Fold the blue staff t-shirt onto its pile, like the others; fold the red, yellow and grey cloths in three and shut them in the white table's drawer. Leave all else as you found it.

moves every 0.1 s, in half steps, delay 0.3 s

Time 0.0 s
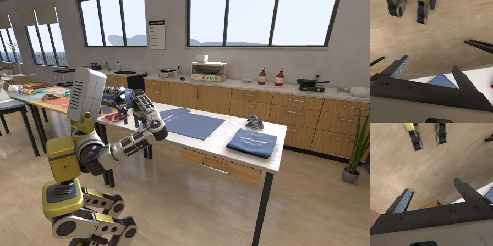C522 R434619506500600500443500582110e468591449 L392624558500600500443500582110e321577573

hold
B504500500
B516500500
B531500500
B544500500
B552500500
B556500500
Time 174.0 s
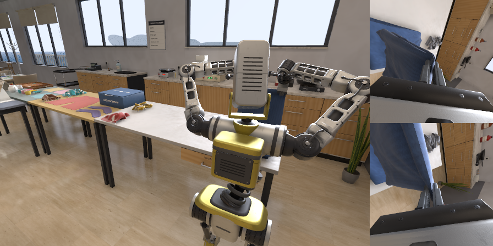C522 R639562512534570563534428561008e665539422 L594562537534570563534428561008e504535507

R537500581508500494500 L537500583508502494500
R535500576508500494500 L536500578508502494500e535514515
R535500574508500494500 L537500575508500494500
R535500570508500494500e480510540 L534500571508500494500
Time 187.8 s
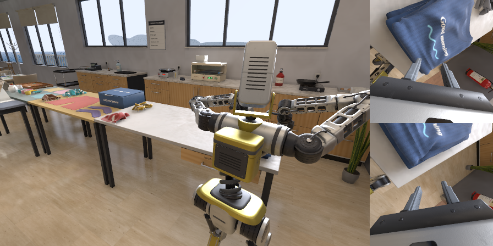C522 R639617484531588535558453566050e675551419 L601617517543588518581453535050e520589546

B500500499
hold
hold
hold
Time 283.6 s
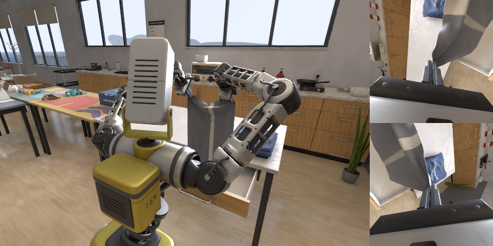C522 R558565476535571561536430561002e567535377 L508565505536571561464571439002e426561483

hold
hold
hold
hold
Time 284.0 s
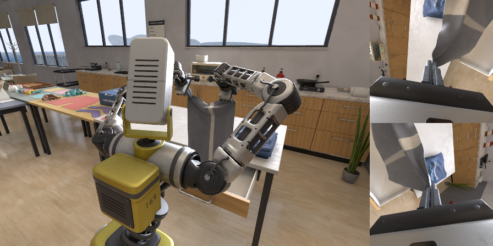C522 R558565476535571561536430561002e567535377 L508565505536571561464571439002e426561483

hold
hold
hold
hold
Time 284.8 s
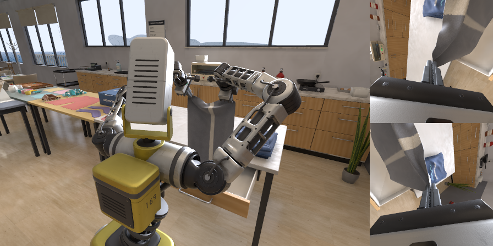C522 R558565476535571561536430561002e567535377 L508565505536571561464571439002e426561483

hold
hold
hold
hold
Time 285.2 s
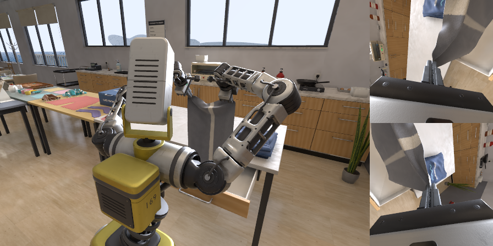C522 R558565476535571561536430561002e567535377 L508565505536571561464571439002e426561483

hold
hold
hold
hold
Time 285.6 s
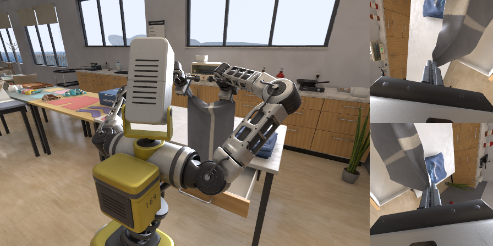C522 R558565476535571561536430561002e567535377 L508565505536571561464571439002e426561483

R507502487497500501500 L507502487497500503500
R514504471492500504500 L514504473492500506500
R524506455489500507500 L520504456489500507500
R529508447487500508500 L525506447487500506500e527472484
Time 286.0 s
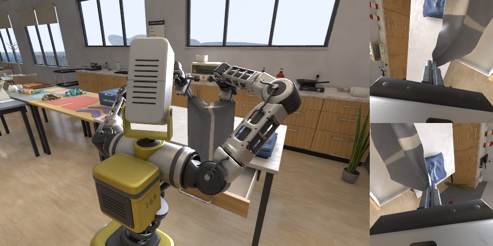C522 R558565476535571561536430561002e567535377 L508565505535571561464571439002e426561483

R531508443487500508500 L526508445487500508500e524464479
R529508440487502508500 L526508445487500508500e527464478
R531508441485502507500 L526508445487500508500e529468476
R531508443485500507500 L526508445487500508500e533476478
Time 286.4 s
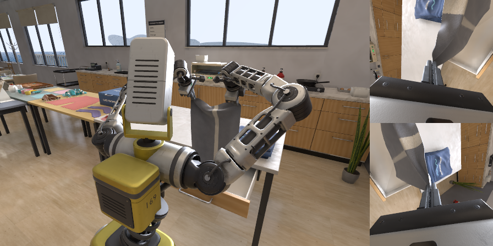C522 R563566466531578555539437567002e571537371 L513566495532577555461563433002e432557481

R531508443487500508500 L526508444485502507500e532474475
R531508443487500508500 L526508445485502507500e530474475
R527508448487500508500 L522508449487500508500
R522506455487500506500 L520506456489500507500e529486478
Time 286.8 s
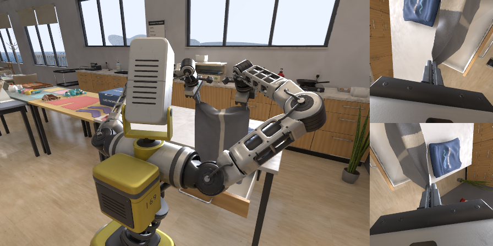C522 R570568453527584546543446573002e576541362 L518568483526584546457553427002e439550475

R519504464490500505500 L516504465492500506500e520484479
R514502473492500504500 L511502476495500502500e512486485
R507502486 L505502487496500501500
hold
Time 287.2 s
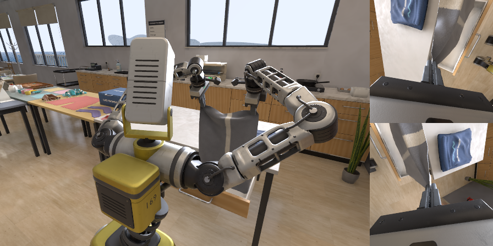C522 R575569442522590539545456577002e579545355 L523570472522590538454544423002e445545470

hold
hold
B508500500
B523500500
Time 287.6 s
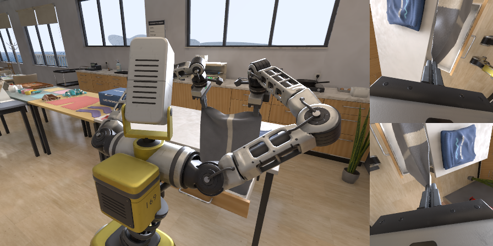C522 R577570439521591536546458578002e580546353 L524570469521591536454542422002e447544468

B538500500
B547500500
B550500500
B546500499
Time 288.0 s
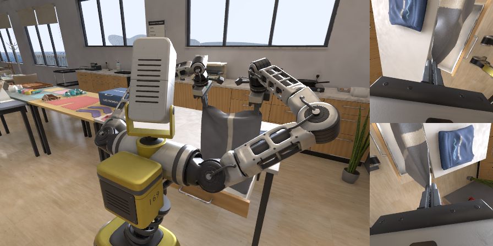C522 R580569444521591537546457578002e582546357 L527570474521591537454542422002e449544472

B535500499
B518500500
hold
hold
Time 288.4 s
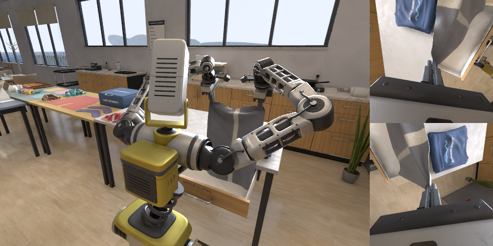C522 R591570463521591536546458578002e593546375 L538570494521591536453542422002e460544490

hold
hold
hold
hold
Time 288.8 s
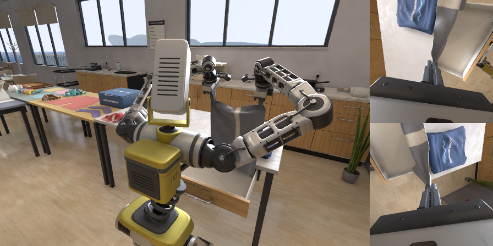C522 R591569464521591537546458578002e595546379 L539570495521591536453542422002e462544494

hold
hold
hold
hold
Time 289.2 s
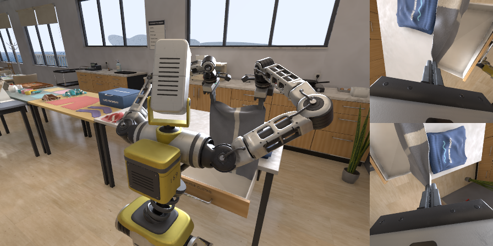C522 R592570465521591536546458578002e595546379 L539570495521591536454542422002e462544494

hold
hold
hold
hold
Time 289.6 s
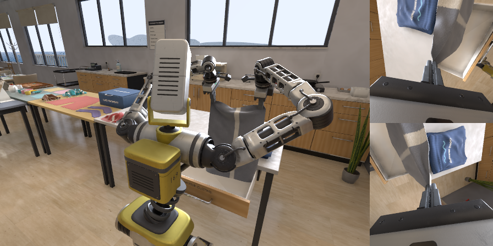C522 R592570465521591536546458578002e595546379 L539570495521591536454542422002e462544494

hold
hold
hold
hold
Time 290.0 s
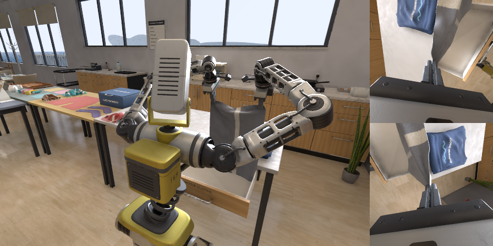C522 R592570465521591536546458578002e595546379 L539570495521591536454542422002e462544494

hold
hold
hold
hold
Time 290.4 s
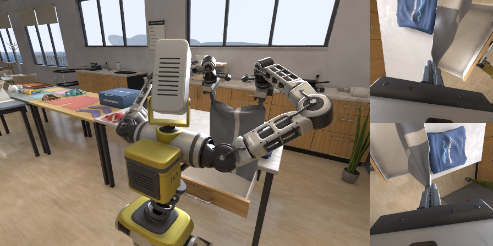C522 R592570465521591536546458578002e595546379 L539570495521591536454542422002e462544494

hold
hold
hold
hold
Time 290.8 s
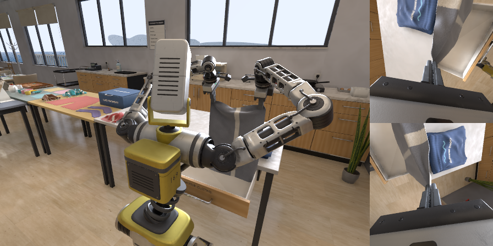C522 R592570465521591536546458578002e595546379 L539570495521591536454542422002e462544494

hold
hold
hold
hold
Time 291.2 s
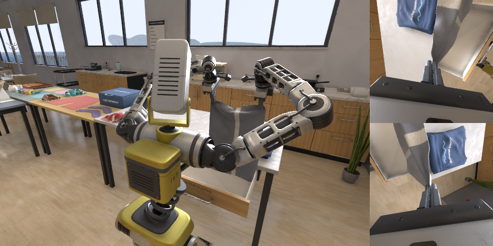C522 R592570465521591536546458578002e595546379 L539570495521591536454542422002e462544494

hold
hold
hold
hold
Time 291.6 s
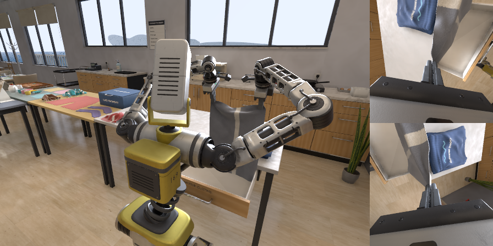C522 R592570465521591536546458578002e595546379 L539570495521591536454542422002e462544494

hold
hold
hold
hold
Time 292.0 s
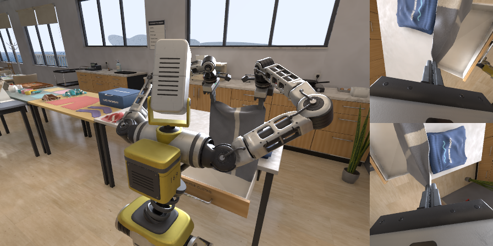C522 R592570465521591536546458578002e595546379 L539570495521591536454542422002e462544494

hold
R488500485495500502500 L488500487497500503500
R476500471492500506500 L474500472492500506500e484488497
R464500458487500506500 L462498457487500506500e474478491
R457500447484500509500 L457500449484500509500e475482493
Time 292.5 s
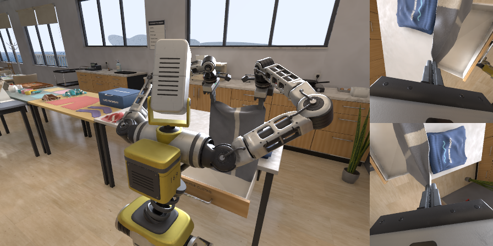C522 R592570465521591536546458578002e595546379 L539570495521591536454542422002e462544494

R456500444484500509500 L455500446482500509500e474480491
R460500446482500509500 L458500445482500509500e476480489
R460502444481500510500 L460500446481498510500e485488495
R464502445481500510500 L464502447483498511500
